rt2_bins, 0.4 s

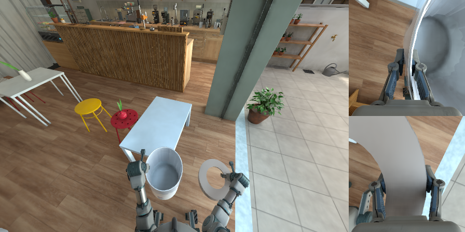R 443 -414 585, 44 4 -90, 9 -100 0, 57. L 427 183 780, 37 -4 -93, -6 -100 2, 11. Base. Head 0 46. Camera 118 -7 1599, 69 0 -72, 0 -100 0

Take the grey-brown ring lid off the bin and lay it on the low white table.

0 128 128 128 128 128 128 127 128 128 128 128 128 128 255 176 201 138 128 128
